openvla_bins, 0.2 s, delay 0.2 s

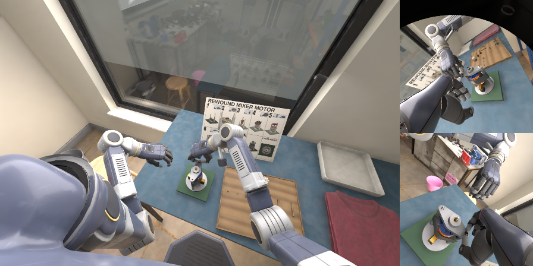R -1 135 705, 0 64 77, -100 -8 6, 4, tips 18 34 105, 18 61 108, 6 45 72, -10 41 64, -22 40 57. L -159 140 674, 20 59 78, -97 23 7, 19, tips 15 -30 125, 21 -64 125, 4 -65 126, -12 -65 122, -28 -67 109. Base. Camera 764, 0 -63 -77

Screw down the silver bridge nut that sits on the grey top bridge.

128 128 128 128 128 128 0 127 130 128 128 126 128 128 128 128 128 128 128 128 128 128 128 128 128 128 128 128 51 128 128 128 128 128 128 128 128 128 128 128 128 128 128 128 128 128 128
